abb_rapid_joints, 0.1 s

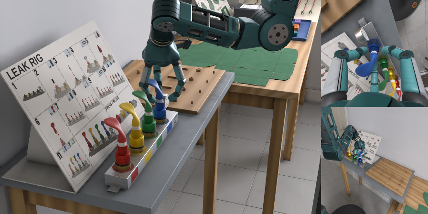R joints -19 3 106 -41 -105 -101, 399 35 95, 0 0 -100, -30 95 0, 40, tips 0 -27 152, 24 14 152, -25 14 152. Torso joints 841. Base. Camera 262 1167 605, 11 -90 -43, -99 -12 0
MoveAbsJ [-18.8,3.4,105.6,-41.5,-105.2,-101.4], vmax, fine, tool0;
g_MoveTo 39.6;
Set_thumb [0.0,-27.3,151.8];
Set_index [24.5,14.1,151.7];
Set_middle [-24.9,14.4,152.3];
Set_torso [840.5];
Set_base [0.0,0.0,0.0];

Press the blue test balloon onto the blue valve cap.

MoveAbsJ [-19.8,1.6,107.9,-41.5,-105.1,-102.4], vmax, fine, tool0;
g_MoveTo 42.8;
Set_thumb [0.0,-29.0,152.8];
Set_index [25.9,15.3,152.3];
Set_middle [-25.9,14.5,152.3];
Set_base [-0.1,0.0,0.0];
